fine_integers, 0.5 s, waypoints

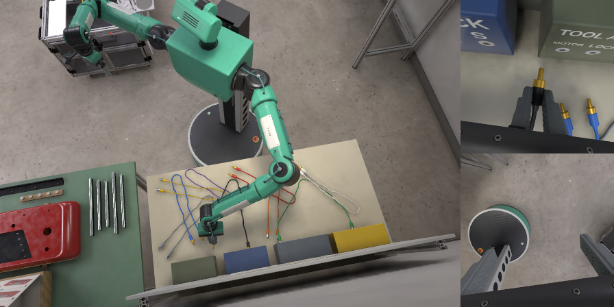R 347 -433 375, 0 0 -100, 0 -100 0, 110. L 700 406 73, 35 25 -90, 60 -80 1, 14. Base. Camera 728 569 1546, -28 -21 -94, -53 84 -3
34669,-43322,37545,-31405,-9,8,11000,69979,40559,7343,-27897,-9280,-6367,1434,0,0,0

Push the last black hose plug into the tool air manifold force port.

34753,-43403,37475,-31402,-12,-1,11000,75248,32042,11053,-27498,-10081,-6124,0,6,7,3
